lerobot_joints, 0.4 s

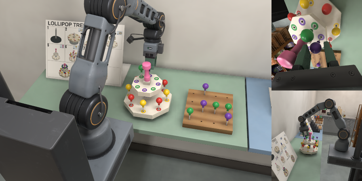R joints 11 28 101 -3 67 -105, 460 -84 196, -29 0 -96, 95 11 -29, 35. Torso joints 536. Base. Camera -426 -391 894, 68 30 -67, 35 -94 -6
{"j1.pos": 10.5, "j2.pos": 27.8, "j3.pos": 101.3, "j4.pos": -3.2, "j5.pos": 67.4, "j6.pos": -105.2, "grip.pos": 37, "t1.pos": 536.3, "forward.pos": 0.0, "left.pos": 0.0, "turn_left.pos": 0.0}

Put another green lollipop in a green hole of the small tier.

{"j1.pos": 12.7, "j2.pos": 27.2, "j3.pos": 96.3, "j4.pos": -2.9, "j5.pos": 72.4, "j6.pos": -103.9, "grip.pos": 41, "t1.pos": 536.3, "forward.pos": 0.0, "left.pos": 0.0, "turn_left.pos": 0.0}
